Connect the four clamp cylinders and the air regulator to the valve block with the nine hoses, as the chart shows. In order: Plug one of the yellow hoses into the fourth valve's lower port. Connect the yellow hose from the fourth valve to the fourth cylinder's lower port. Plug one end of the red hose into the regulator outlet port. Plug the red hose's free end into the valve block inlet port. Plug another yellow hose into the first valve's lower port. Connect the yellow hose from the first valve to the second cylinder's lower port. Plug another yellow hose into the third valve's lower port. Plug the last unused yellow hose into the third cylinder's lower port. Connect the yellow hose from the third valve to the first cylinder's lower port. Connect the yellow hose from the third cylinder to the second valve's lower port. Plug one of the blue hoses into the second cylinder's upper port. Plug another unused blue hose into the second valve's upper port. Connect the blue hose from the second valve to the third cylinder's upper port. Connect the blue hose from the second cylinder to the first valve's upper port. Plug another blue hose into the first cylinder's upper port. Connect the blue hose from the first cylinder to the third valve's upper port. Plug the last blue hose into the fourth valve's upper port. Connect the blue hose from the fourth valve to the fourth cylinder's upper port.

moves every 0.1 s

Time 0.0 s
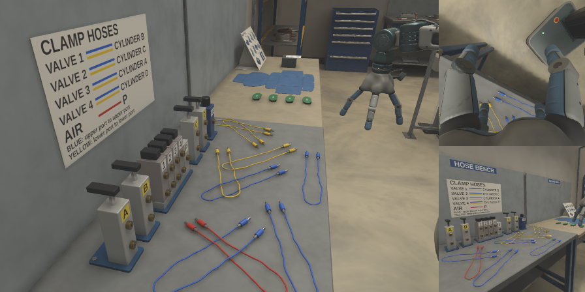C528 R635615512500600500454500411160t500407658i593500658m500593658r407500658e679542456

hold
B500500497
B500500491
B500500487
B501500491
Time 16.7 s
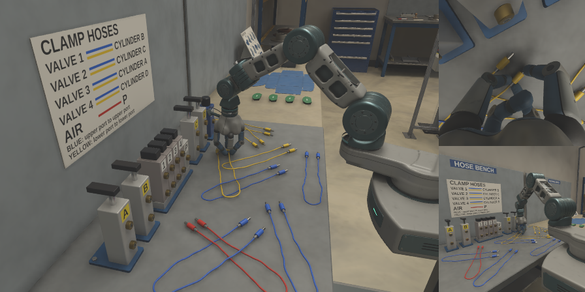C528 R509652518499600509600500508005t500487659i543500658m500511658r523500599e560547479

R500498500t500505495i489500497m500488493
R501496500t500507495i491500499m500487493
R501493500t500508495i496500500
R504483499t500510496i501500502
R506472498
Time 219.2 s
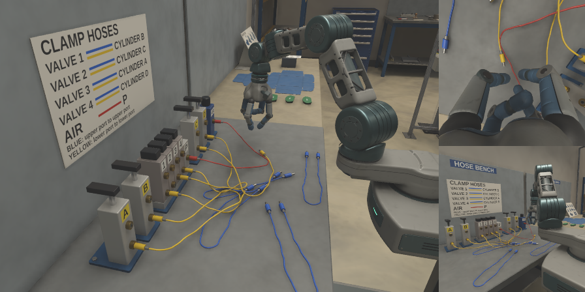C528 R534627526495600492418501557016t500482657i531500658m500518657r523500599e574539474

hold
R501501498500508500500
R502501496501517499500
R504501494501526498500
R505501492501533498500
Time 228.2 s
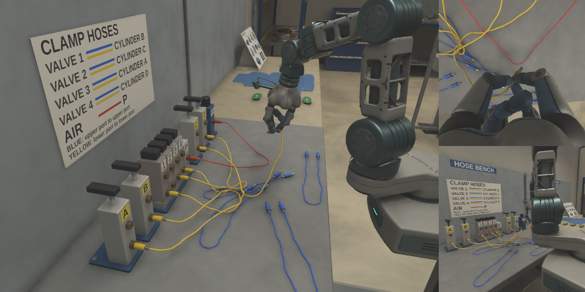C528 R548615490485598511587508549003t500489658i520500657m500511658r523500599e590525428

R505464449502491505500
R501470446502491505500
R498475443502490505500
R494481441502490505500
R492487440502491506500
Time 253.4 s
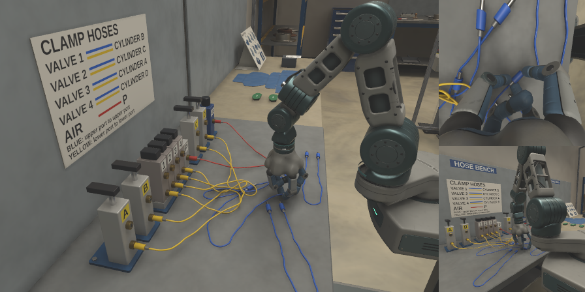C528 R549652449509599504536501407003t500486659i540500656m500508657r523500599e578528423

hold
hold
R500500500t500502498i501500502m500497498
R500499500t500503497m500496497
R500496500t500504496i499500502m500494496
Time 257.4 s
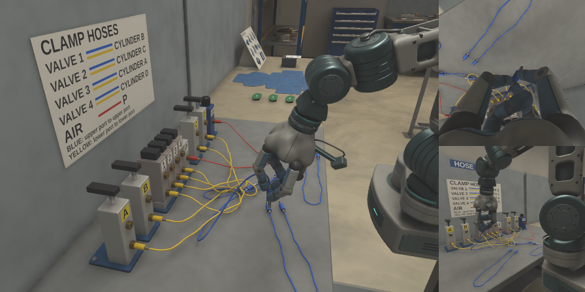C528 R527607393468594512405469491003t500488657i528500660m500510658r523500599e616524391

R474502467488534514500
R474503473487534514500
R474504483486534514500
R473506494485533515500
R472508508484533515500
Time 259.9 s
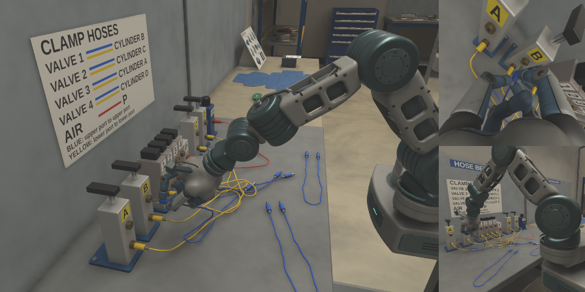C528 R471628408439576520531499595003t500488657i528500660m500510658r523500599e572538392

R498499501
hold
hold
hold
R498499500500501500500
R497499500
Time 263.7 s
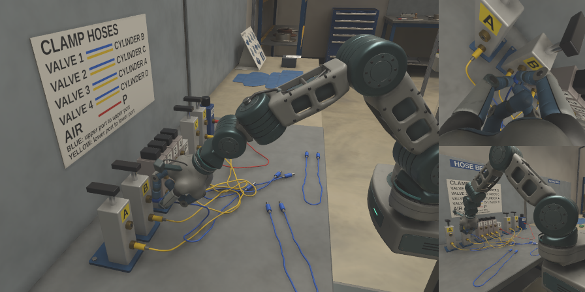C528 R467627409440577520531500595002t500492658i524500658m500513658r523500599e568540393

R495500504
R493500504
R492500505
R491499505
R491499505t500497499
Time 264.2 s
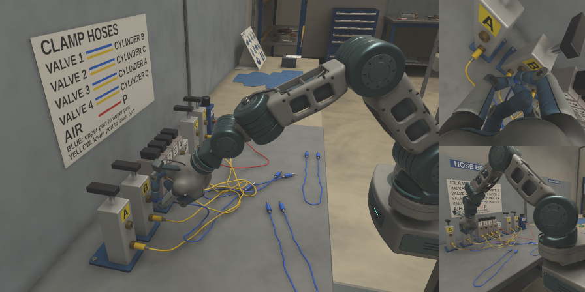C528 R466627409440578520532499595002t500492658i524500658m500513658r523500599e566541393

R490499505500501501500t500495499
R489500505t500495499
R488500504
Rt500502500
Rt500508500
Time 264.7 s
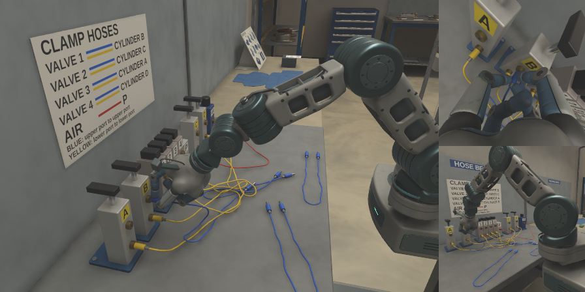C528 R466627410441578521533499595005t500486658i524500658m500510656r523500599e566541393

hold
Rt500506499
Rt500509496
R492499503t500512494
Rt500515491
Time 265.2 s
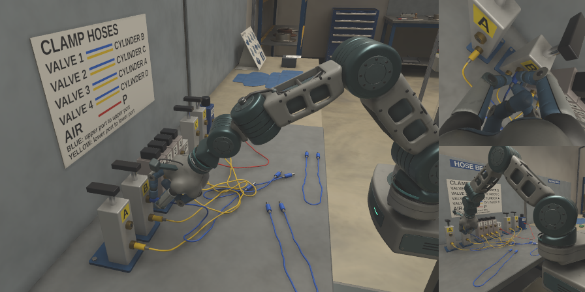C528 R465627409441578521532499595004t500487659i524500658m500511657r523500599e565541393

R495499502t500518489
R499499501t500519487
R502499501
R504499501t500500501
R505500500t500498503
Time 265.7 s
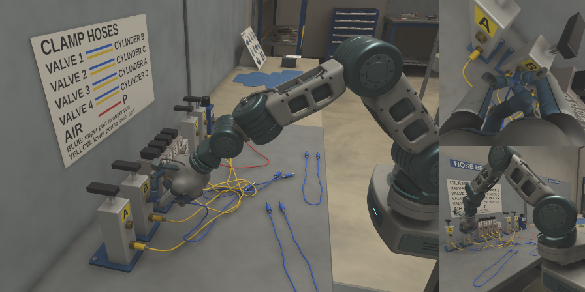C528 R465627409440577521532500595003t500489658i523500658m500512657r523500599e566541393

R504500500t500498504i498500500m500485492
Rt500503501i498500499m500489494
Rt500508497
Rt500512493m500492496
Rt500491499m500506500
Rt500491499m500506500
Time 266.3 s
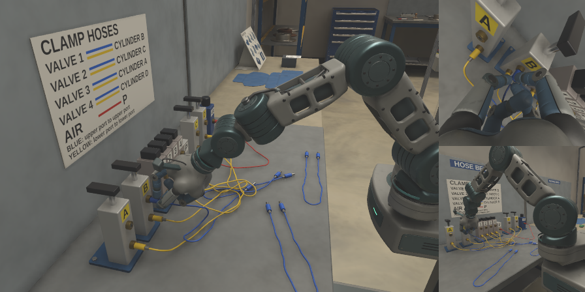C528 R466627409440577521532500595004t500486659i521500657m500510656r523500599e567540393

Rt500491499m500506500
Rt500493502m500506500
Rt500497502m500504500
Rt500500502m500501500
hold
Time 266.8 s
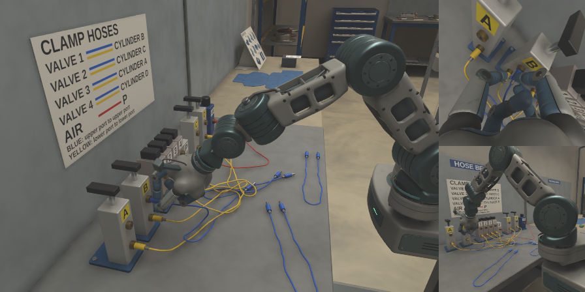C528 R466627409440577521532500595022t500476661i521500657m500517656r523500599e567540393

hold
Rt500501500
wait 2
R507490499
R517481499498502499500
R531477509493509498500t500502498
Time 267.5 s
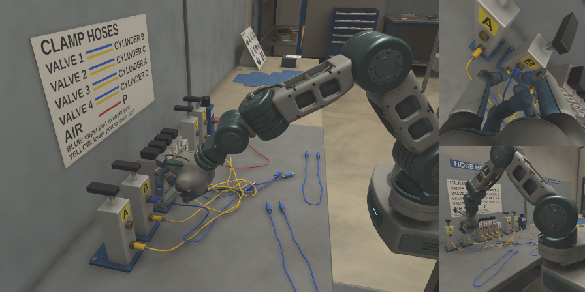C528 R469623409440577521533501594020t500477661i521500657m500516656r523500599e571538393

R541481521487516497500t500503498m500501501
R546489533483523495500t500503497
R546495538481527494500t500502498m500501501
R544500541481529493500
R544503542482529493500
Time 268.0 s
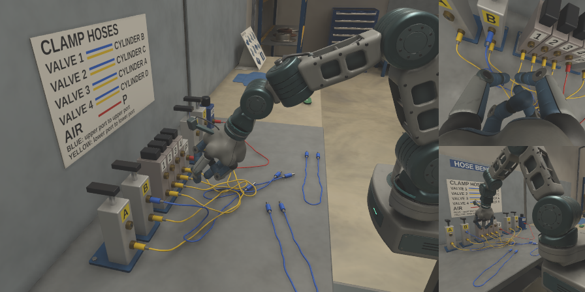C528 R492618425454587518568521570017t500481658i521500657m500518657r523500599e585529399

R544505542484530492500
R544506542485531492500
R543508542487532492500
R543510542488532492500
R543511542489532492500
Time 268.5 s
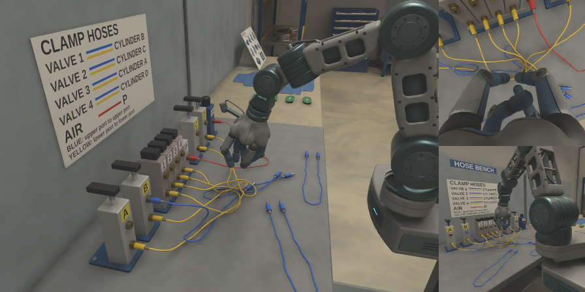C528 R516622446475596514596522517017t500482658i521500657m500518657r523500599e589527407

R543512541491532491500
R542514541493532491500e493505519
R542516540494532491500e491507521
R541519539496532491500
R538522537497530491500
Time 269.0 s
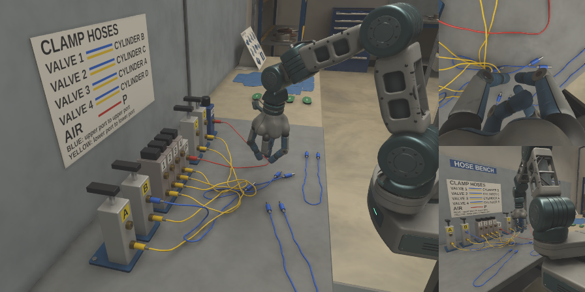C528 R539630467497600509591507458017t500481658i521500657m500518657r523500599e585529418

R528526527498522493500
R517528516500513496500
R508524506501505498500
R502517502
R500509500
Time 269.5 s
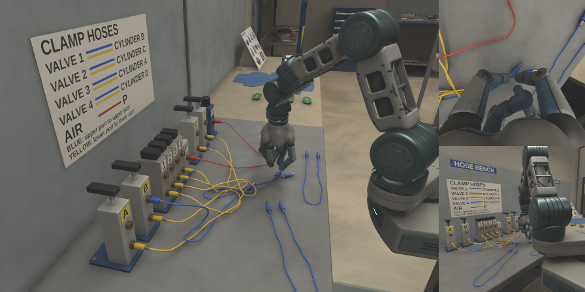C528 R547642475506600507579500439017t500481658i521500657m500518657r523500599e580533427

hold
hold
hold
hold
Ri506500499
hold
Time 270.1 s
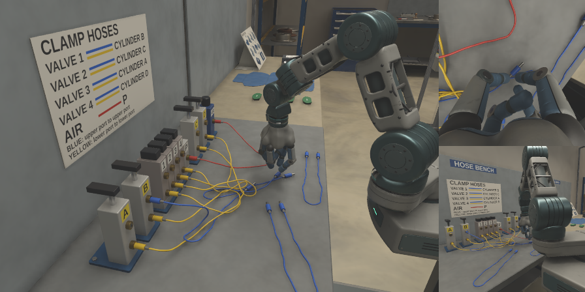C528 R547643475506600508579500439017t500481658i523500656m500518657r523500599e580533427

Ri507500499
Rt500501500i509500501
Ri510500501
Ri511500501
Ri509500501
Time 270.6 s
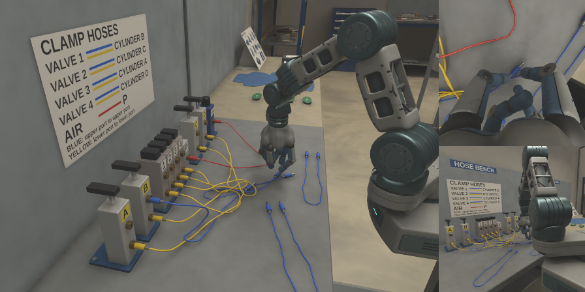C528 R547643475506600508580500439016t500482658i537500657m500518657r523500599e580533427

hold
hold
R500505501500499500500
R499511502
R499516502500498500500
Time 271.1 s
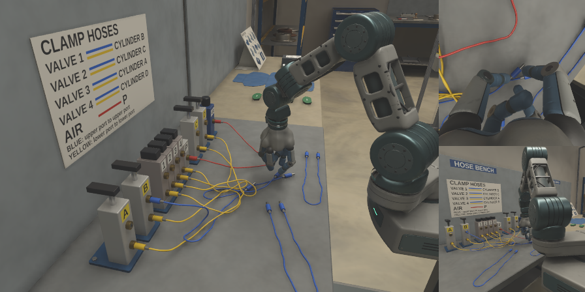C528 R547646476506600508580500440016t500482658i541500658m500518657r523500599e579534428

R499518501
R500514500500499500500
R500510500
R500506500
R500504500
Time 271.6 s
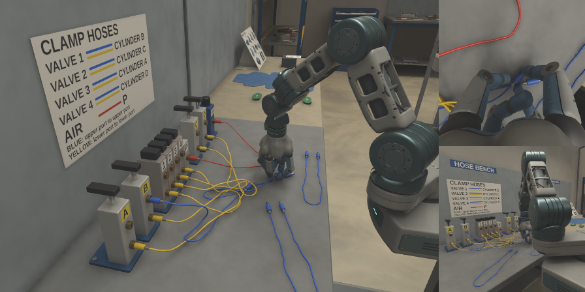C528 R547652476506600508581500441016t500482658i541500657m500518657r523500599e576536432

hold
hold
Rt500506500m500494500
hold
Rm500494500
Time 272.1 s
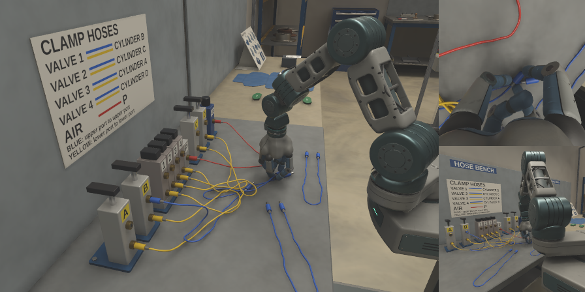C528 R547652476506599508581500441007t500487658i541500657m500513657r523500599e576536431

Rm500494499
Rt500501499m500492498
Ri500500501m500492498
Rt500503498m500490496
Rt500505497m500488494
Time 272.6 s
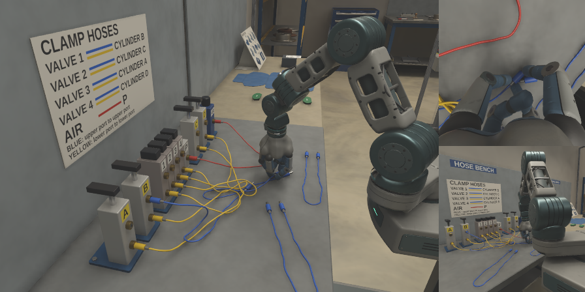C528 R547652476506599508581500441003t500486658i542500658m500509658r523500599e576536431

Rt500507497i499500501
Rt500508496i498500500m500490494
hold
hold
R500501500t500503500i498500499m500497498
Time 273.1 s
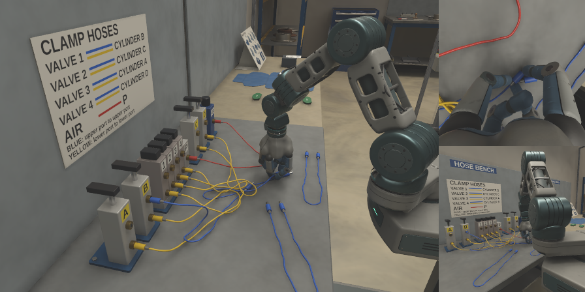C528 R547652476506599508581500441003t500487658i542500658m500509657r523500599e576536431

R500500500t500504499i498500498m500497497
R500497500t500505499i497500498
R500492500t500507497i496500498m500494496
R500480500i498500500m500491495
R500470500t500506496i500500501m500488494
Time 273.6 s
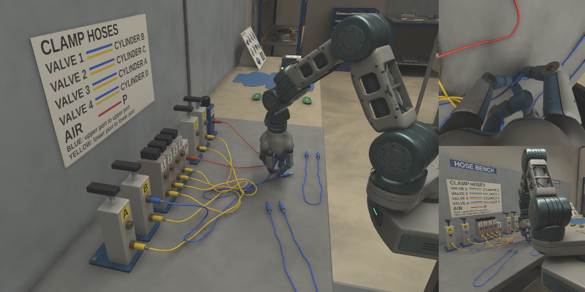C528 R547646476506600508581500441003t500489658i539500656m500511657r523500599e578534430

R500471501
R500479501
R500489500
hold
hold
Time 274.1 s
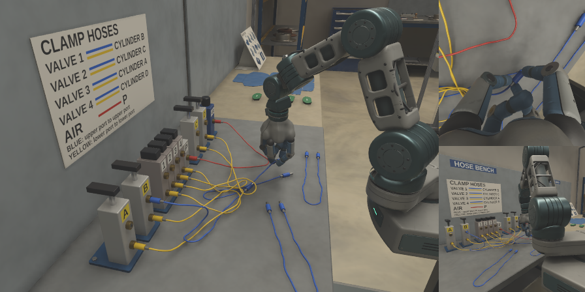C528 R547638476506600508581500441003t500488658i540500657m500510657r523500599e581531426

hold
hold
Rt500501500i494500502m500496499
Rm500494498
Rt500502499i494500502m500492497
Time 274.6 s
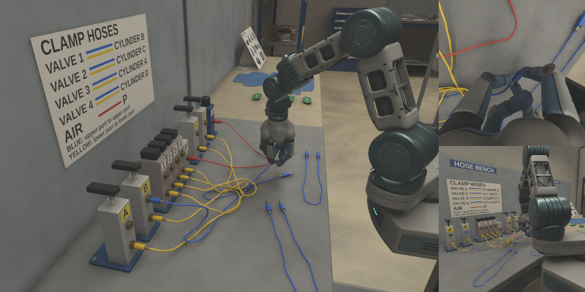C528 R547638476506600508581500441004t500487659i536500659m500510657r523500599e581531426

Rt500504497i494500501m500490495
Rt500506497i493500501m500488494
Rt500508496i492500500m500488493
Rt500510495m500489493
hold
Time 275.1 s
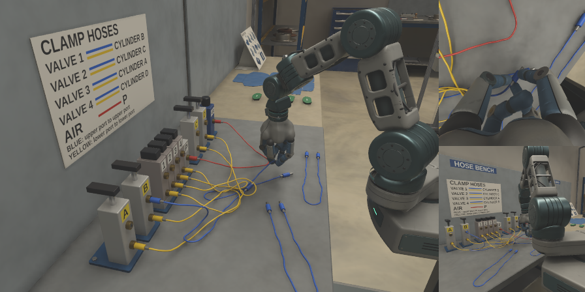C528 R547638476506600508581500441002t500487658i529500660m500508657r523500599e581531426

hold
R492494500500492503500
R483487500500484505500
R474480499502475508500
R467477498503469510500
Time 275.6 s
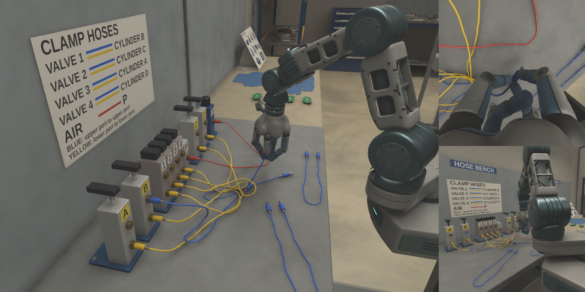C528 R538632475495599510593508465002t500487658i529500660m500509657r523500599e582530424

R464475495505466511500
R464476493507466511500
R465480489509466511500
R467484484510467511500
R470490478511467510500
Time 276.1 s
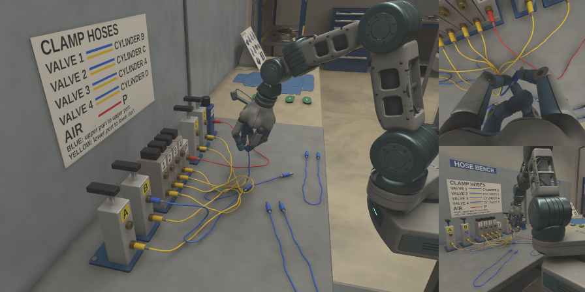C528 R519622470469594513592526528002t500487658i529500660m500509657r523500599e586528419

R472493474513468510500
R473497470516469510500
R474499469517470510500e508502483
R474502468519470510500
R473503469520471509500
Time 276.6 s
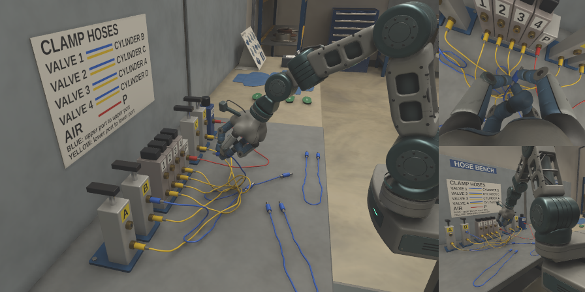C528 R504621454445582516556522580002t500487658i528500660m500509657r523500599e590528411

R470506470522472509500
R468509472522475508500
R468512481516482506500
R469514493509490504500
R475512502504496502500
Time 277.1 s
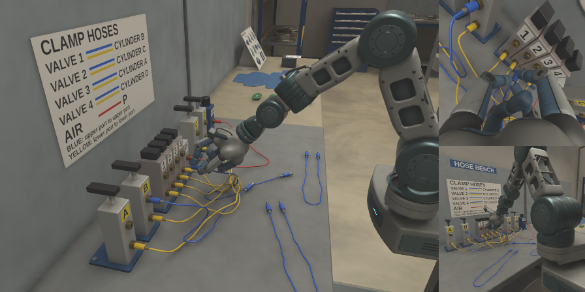C528 R487626444432571517525501597002t500487658i528500660m500509657r523500599e582531410

R484508503
R493504502
hold
hold
hold
R495500502500501499500
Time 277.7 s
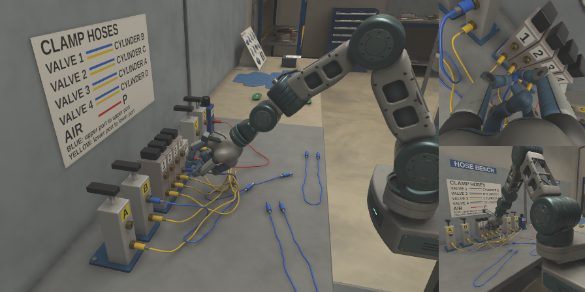C528 R485628445432571517525500597002t500487658i528500660m500509657r523500599e578533412

R490500503499501497500
R490500503499501497500
R494500502499501498500
hold
hold
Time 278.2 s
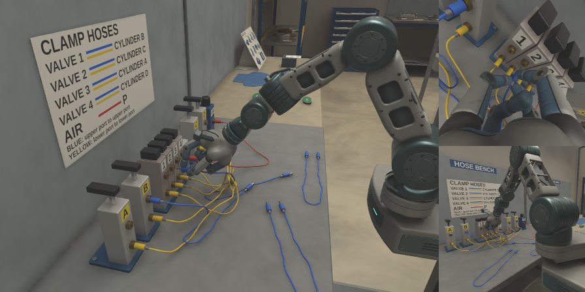C528 R481628446435574518527501596002t500487658i528500660m500509657r523500599e575534412

hold
R498500501501500501500
R497500501501499501500
R497500500501499501500
R497500501
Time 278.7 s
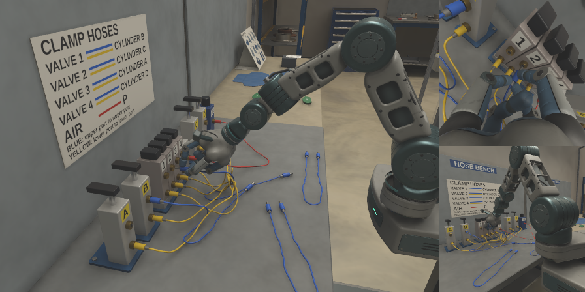C528 R480628446434573518526500597002t500488657i528500660m500509657r523500599e575535413

R497500501
R496500501
R496500501
R497500501
hold
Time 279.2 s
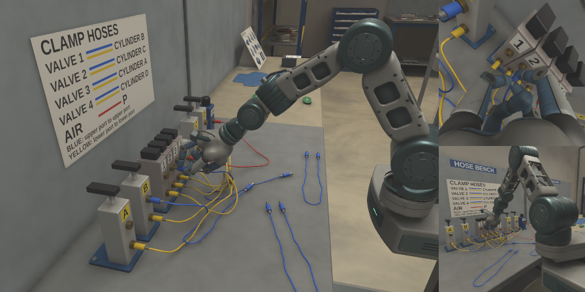C528 R478628447434573518526499597002t500488657i528500660m500509657r523500599e574535413

hold
hold
R498500500
R497500501
R497500501t500501500m500498499
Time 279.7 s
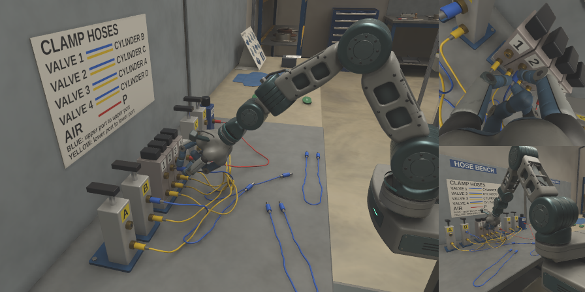C528 R478628447434573518526499597002t500488657i527500660m500509657r523500599e573536413

R496500501t500502500m500497499
R495500501t500503500m500495498
R495500502t500505499m500493497
Rt500506498i498500500m500491495
Rt500507497m500489494
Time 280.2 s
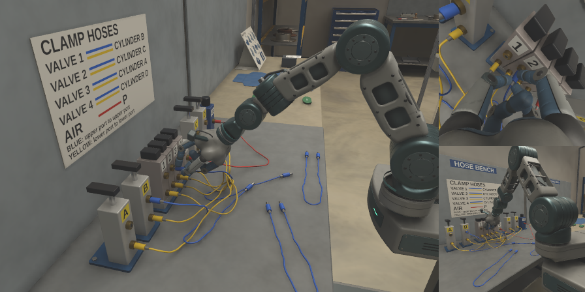C528 R477628447434573518526500597003t500488659i527500660m500510657r523500599e572536414

Rt500507495m500488493
hold
hold
Rt500506499m500494496
Rt500509499m500492495
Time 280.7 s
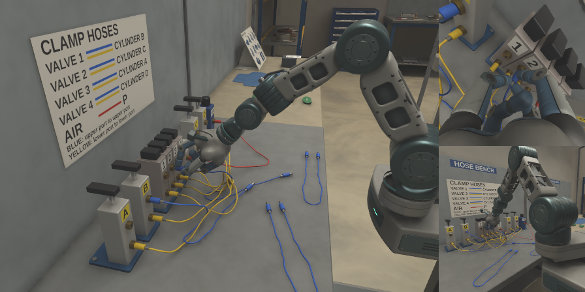C528 R477628447434573518526500597003t500488659i527500660m500510657r523500599e572536414

Rt500511498m500489494
Rt500513496m500486492
Rt500513493m500486492
Rt500512492
hold
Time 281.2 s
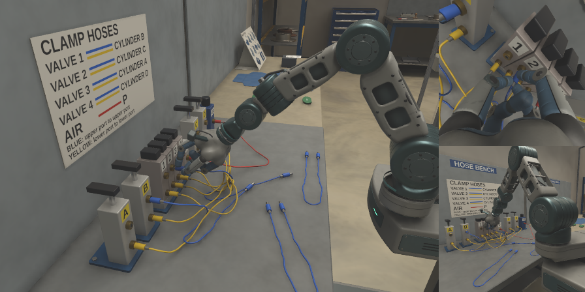C528 R477628447434573518526500597002t500491659i527500660m500512658r523500599e572536414

hold
hold
R497499501
R495499502
R493499502
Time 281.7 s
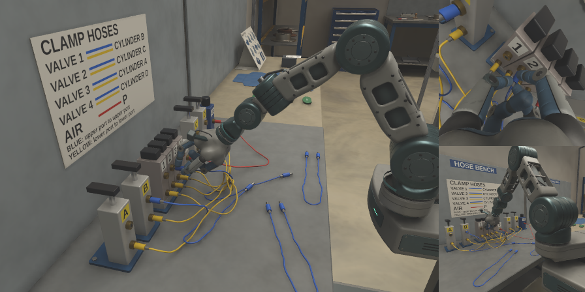C528 R477628447434573518526500597002t500491658i526500660m500511658r523500599e572536414

R492499503
R491499503
R490499504t500500499m500492497
R489499504m500487494
R489499504t500501498m500486493
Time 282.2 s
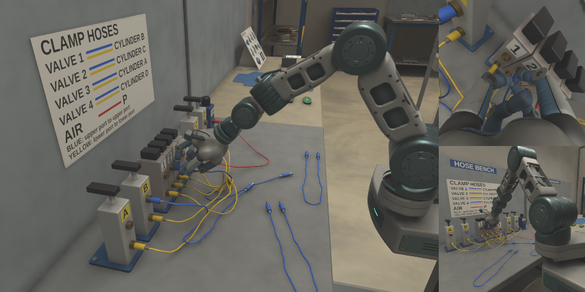C528 R475628448434573518526500597003t500488658i526500660m500510657r523500599e571537414

R491499503t500504497m500486492
Rt500507497m500486492
R491498502t500510497
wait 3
R494498502
R498498501
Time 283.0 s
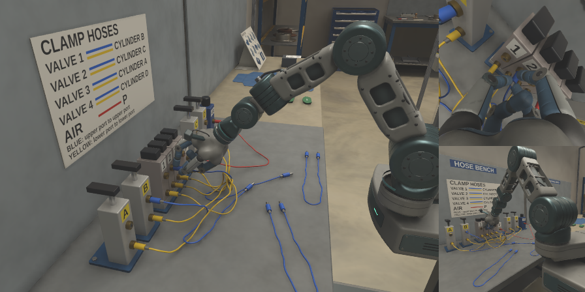C528 R475628447434573518526500597002t500488659i527500660m500510657r523500599e571537414

R501499500t500503499m500495497
R503499499t500504497m500491495
Rt500507496m500488493
R502499500t500509494m500486492
Rt500511493
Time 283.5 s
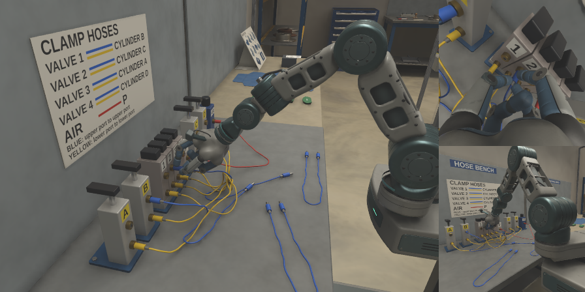C528 R476628447433572518526500597003t500488658i527500660m500510657r523500599e572536414

Rt500513492
hold
Rt500490500i500500501m500506500
Rt500491499i499500500
Rt500491498i500500499m500506500
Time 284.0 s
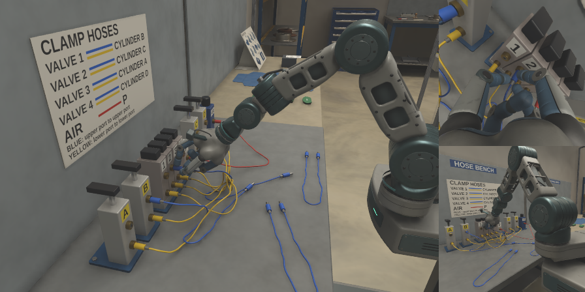C528 R476627447433572518526500597014t500481656i526500661m500514657r523500599e572536414

Rt500496500i500500499m500506500
Rt500501501m500503500
hold
Rt500503501
hold
hold
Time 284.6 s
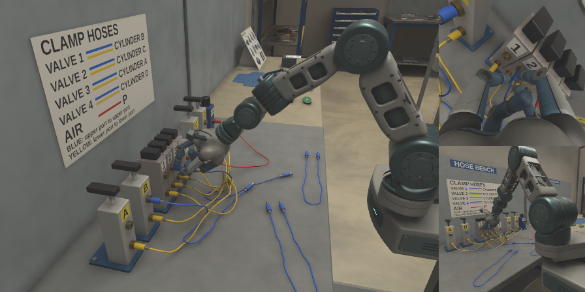C528 R476627447434572518526500597017t500482658i526500660m500518657r523500599e572536414

hold
R508490498
R517481497498502499500
R532476502491510497500
R543480510484519494500
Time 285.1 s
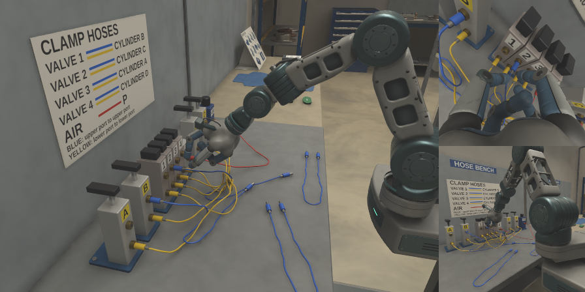C528 R486620447437576518535507594017t500482658i527500660m500518657r523500599e579532411

R546487516481526493500
R544495519480529492500
R542500520480531491500
R541502521481532491500
R542504521483534491500
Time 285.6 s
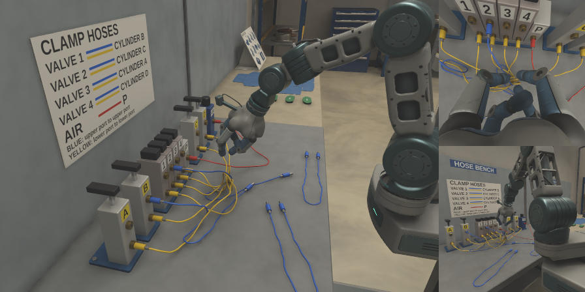C528 R509618457458589518579526556017t500482658i527500660m500518657r523500599e589527410

R542505520485534490500
R541507520487534490500
R541509520489535491500
R541511521491536490500
R541512520493536490500
